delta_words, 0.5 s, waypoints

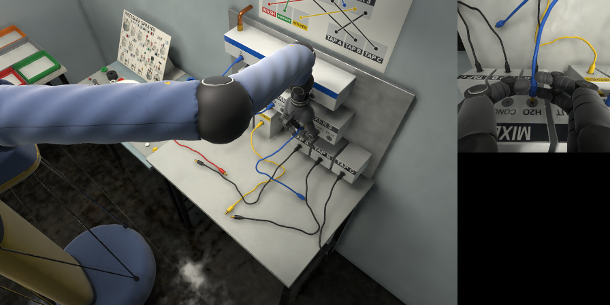R 199 941 786, 9 99 9, -69 -1 72, 7, tips 0 -17 158, 15 10 161, -15 15 160. Base. Camera 1961, -5 80 60, 100 6 0

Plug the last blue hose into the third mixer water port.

R right 2 away 2 close 7t500504498i500496498m500496498
